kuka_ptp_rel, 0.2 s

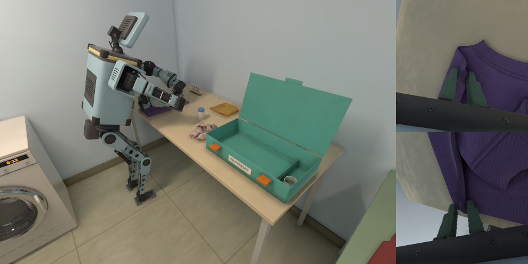R joints 77 22 -103 132 31 -57 117, 210 78 825, -1 64 -77, 0 -77 -64, 18. L joints 103 -9 -114 56 70 -99 73, 548 64 828, 16 64 -75, 13 -77 -63, 18. Torso joints 442. Base. Camera -323 -1409 1547, 50 67 -55, 79 -61 -2

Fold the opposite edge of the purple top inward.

R: PTP_REL {A1 0.53, A2 2.26, A3 0.08, A4 2.27, A5 0.19, A6 -0.36, A7 -0.37}
R: GRIP(18.2)
L: PTP_REL {A1 -0.28, A2 -2.15, A3 0.45, A4 -2.77, A5 0.04, A6 -0.53, A7 -0.93}
